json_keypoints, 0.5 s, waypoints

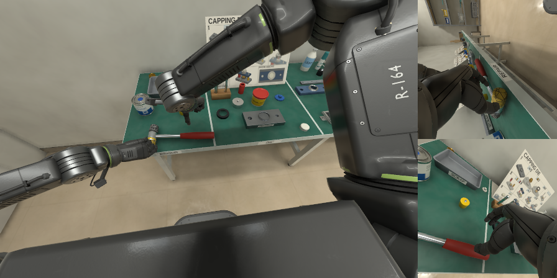R 474 9 111, 0 0 -100, 94 -34 0, 52, tips 12 7 104, 20 72 106, 6 72 105, -8 33 55, -18 33 50. L 405 178 44, 74 -6 -67, 10 100 2, 27, tips 13 -12 104, 13 -66 105, 5 -36 62, -8 -34 55, -18 -33 50. Base. Camera 123 -8 485, 54 -7 -84, -13 -99 0
{"right": {"points": [474.4, 9.3, 230.5, 440.2, 21.3, 110.6, 507.9, -3.5, 110.5], "thumb": [12.3, 7.0, 104.4], "index": [19.7, 71.7, 105.5], "middle": [5.5, 71.8, 104.9], "ring": [-8.2, 33.5, 55.5], "little": [-17.7, 32.9, 50.1]}, "left": {"points": [316.5, 185.2, 124.1, 407.4, 201.7, 44.1, 402.9, 155.2, 43.0], "thumb": [12.9, -12.0, 104.5], "index": [13.0, -66.1, 105.2], "middle": [5.2, -36.5, 61.9], "ring": [-8.3, -33.9, 55.1], "little": [-18.2, -32.6, 49.7]}, "base": [0.0, 0.0, 0.000]}

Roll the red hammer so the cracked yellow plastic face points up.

{"right": {"points": [474.3, 9.3, 230.6, 440.0, 21.4, 110.7, 507.8, -3.4, 110.6], "thumb": [12.4, 6.9, 104.3], "index": [19.6, 71.7, 105.1], "middle": [5.5, 72.0, 104.9], "ring": [-8.2, 33.2, 54.9], "little": [-17.6, 33.0, 50.2]}, "left": {"points": [326.7, 183.8, 112.9, 417.8, 202.5, 32.9, 412.9, 151.7, 31.7], "thumb": [12.8, -9.2, 104.9], "index": [13.0, -69.5, 105.7], "middle": [5.2, -36.5, 62.9], "ring": [-8.4, -34.4, 55.5], "little": [-18.0, -32.7, 49.6]}, "base": [0.2, 0.1, 0.000]}
